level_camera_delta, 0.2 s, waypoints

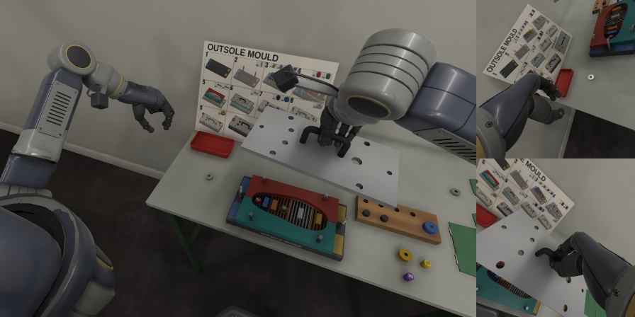R 171 337 327, 0 100 0, 33 -1 94, 0, tips 16 44 123, 21 52 126, 5 47 122, -12 45 120, -29 54 109. L -222 444 484, 0 100 0, -91 0 -42, 24, tips 15 -27 125, 23 -66 125, 7 -66 125, -10 -40 66, -21 -39 59. Base. Camera 606, 0 77 64, 100 0 0

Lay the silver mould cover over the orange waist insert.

R482533484500500500500t503526487i498477489m500496498r500498499l501498499 L500499499500500500501t500501500m500500500r500500500l500500499 B500500500
